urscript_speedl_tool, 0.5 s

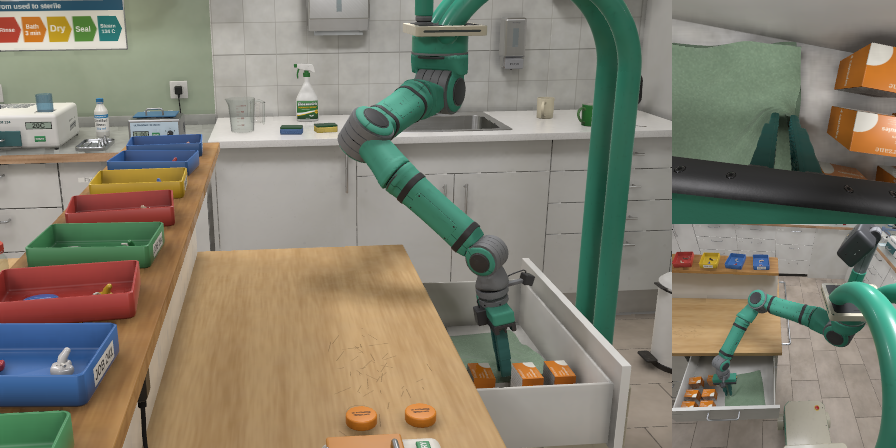R 368 813 1535, 19 98 2, 10 0 -99, 16. Camera 1507, 0 29 96, 100 1 0

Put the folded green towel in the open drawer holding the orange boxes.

speedl(in_tool([0.066, 0.007, 0.015, -0.01, 0.07, -0.01]), a=5)
rq_move(223)
